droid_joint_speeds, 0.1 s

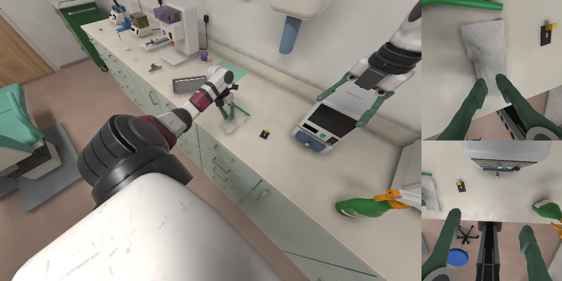R joints 96 4 23 -160 114 -146, 555 0 302, 0 0 -100, -21 -98 0, 100. L joints 32 35 79 58 -105 23, 502 331 54, 6 -39 -92, 20 -90 39, 16. Torso joints 855. Camera 99 50 580, 38 39 -84, 71 -70 0

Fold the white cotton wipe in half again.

[-0.02, -0.01, 0.06, 0.00, 0.04, 0.02, 0.00, -0.19, 0.03, 0.43, -0.05, 0.15, 0.85, 0.80, 0.000]
